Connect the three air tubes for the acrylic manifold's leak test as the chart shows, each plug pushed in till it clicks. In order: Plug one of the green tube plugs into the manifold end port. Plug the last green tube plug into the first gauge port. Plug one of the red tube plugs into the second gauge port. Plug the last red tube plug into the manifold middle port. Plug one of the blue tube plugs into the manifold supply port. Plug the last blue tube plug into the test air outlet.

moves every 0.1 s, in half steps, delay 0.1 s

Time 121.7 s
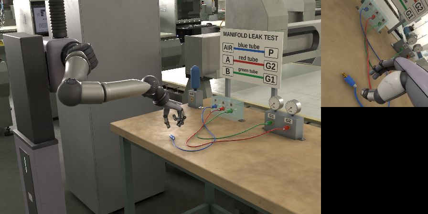C517 R507629610500600501592499538031t512518604i520561605m506561605r492534555e421580563

hold
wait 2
R501498504
R502500506
hold
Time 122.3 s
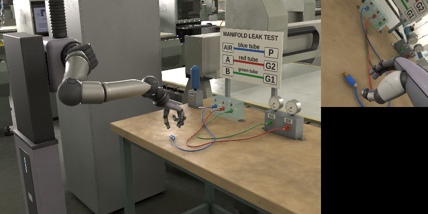C517 R507629610500600500592500539031t512518604i520561605m506561605r492534555e421580563

R501500504
hold
hold
R498522507e506490498
R496544512500502500500e512486498
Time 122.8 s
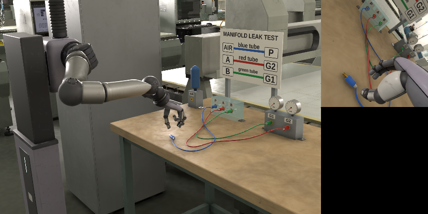C517 R507629611500600500592500539031t512518604i520561605m506561605r492534555e422580563

R495558516500504500500e516488499
R495554516
R496542512
R497532510500502500500
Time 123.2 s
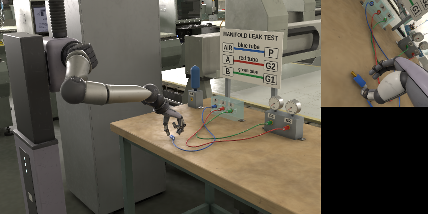C517 R506638613500600500593500537031t512518604i520561605m506561605r492534555e424578562

R498526505
R499524503
hold
R500510500
